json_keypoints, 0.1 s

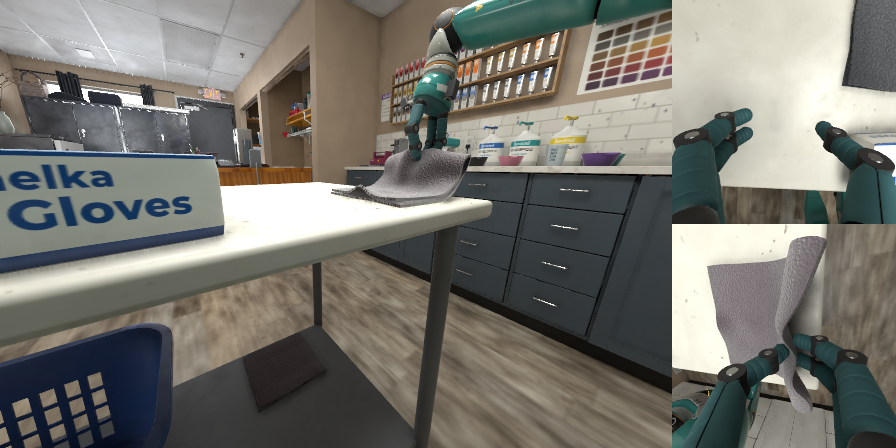R 464 -459 931, 1 27 -96, -2 -96 -27, 3, tips 0 -3 144, 12 18 146, -12 17 146. L 499 290 972, 30 0 -95, 1 -100 0, 70, tips 0 44 146, 12 -42 147, -12 -43 147. Head -34 14. Camera 166 -53 907, 80 -55 -25, -56 -83 0
{"right": {"points": [463.7, -491.0, 1047.0, 464.7, -448.0, 934.4, 464.2, -470.2, 928.3], "thumb": [0.0, -2.6, 144.5], "index": [11.5, 17.6, 146.4], "middle": [-11.5, 17.5, 145.5]}, "left": {"points": [462.9, 289.9, 1086.5, 499.1, 245.5, 971.9, 498.2, 335.3, 972.0], "thumb": [0.0, 44.2, 145.7], "index": [11.5, -42.5, 146.9], "middle": [-11.5, -43.1, 146.7]}, "head": [-0.600, 0.249]}

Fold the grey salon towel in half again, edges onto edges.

{"right": {"points": [465.5, -455.7, 1060.2, 465.4, -431.8, 942.2, 465.0, -451.6, 939.9], "thumb": [0.0, 6.4, 140.0], "index": [11.5, 9.4, 143.6], "middle": [-11.5, 11.8, 143.9]}, "left": {"points": [462.8, 289.9, 1086.6, 499.0, 245.5, 972.0, 498.1, 335.2, 972.1], "thumb": [0.0, 44.5, 145.7], "index": [11.5, -42.8, 146.9], "middle": [-11.5, -42.7, 146.7]}}
